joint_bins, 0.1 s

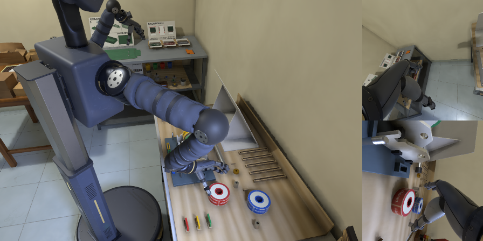R joints -49 94 -35 127 -37 -79 89, 229 -516 95, 10 -73 -67, 99 13 0, 96, tips 12 -14 122, 22 112 122, 4 115 124, -14 120 117, -31 110 99. L joints 52 39 -13 115 46 -115 27, 528 295 421, 0 0 -100, -100 0 0, 96, tips 15 12 123, 21 -106 124, 4 -106 125, -13 -107 122, -28 -104 102. Torso joints 789. Base. Camera -305 -808 891, 58 53 -62, 67 -75 -1

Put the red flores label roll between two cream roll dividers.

128 126 129 126 127 129 127 255 128 128 128 128 128 128 128 128 128 128 128 128 128 128 128 128 128 128 128 128 128 128 255 128 128 128 128 128 128 128 128 128 128 128 128 128 128 128 128 128 128 128
